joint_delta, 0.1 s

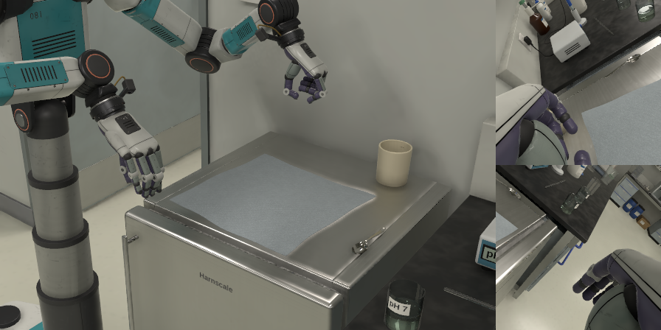R joints 79 49 -97 131 -144 80 -91, 440 -115 177, 0 0 -100, 100 0 0, 52, tips 15 14 122, 21 81 123, 4 81 123, -12 82 120, -28 83 106. L joints 20 44 1 112 43 -93 23, 493 353 209, -8 -10 -99, -99 -12 9, 7, tips 17 -29 104, 18 -67 105, 6 -36 87, -9 -31 78, -19 -32 70. Torso joints 523. Camera 1245 -868 758, -53 72 -45, 80 60 1

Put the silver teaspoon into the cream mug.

R501500501501502500500499t501500500i500500500m500500500r500500500l500500500 L550430397482411517524501t500500500i499500500m500500500r500500499l500499501
